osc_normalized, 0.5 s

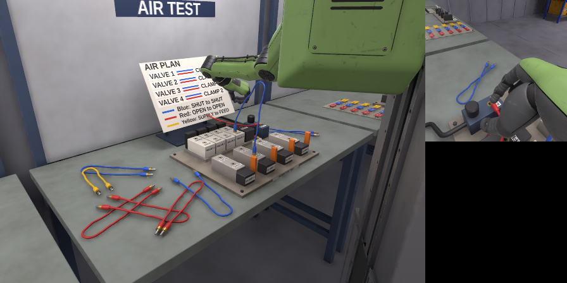R 324 -704 1035, 4 -51 -86, -99 -14 3, 10, tips 19 25 125, 21 68 125, 6 33 91, -9 32 92. Base. Camera 101 489 1361, 26 -88 -39, -96 -28 0

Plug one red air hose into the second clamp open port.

[0.277, 0.190, 0.010, 0.069, 0.029, 0.426, 0.80, 0.000, 0.000, 0.000, 0.000, 0.000, 0.000, 0.000, 0.000, 0.000, 0.000, 0.000, 0.000, 0.000, 0.000, 0.000]
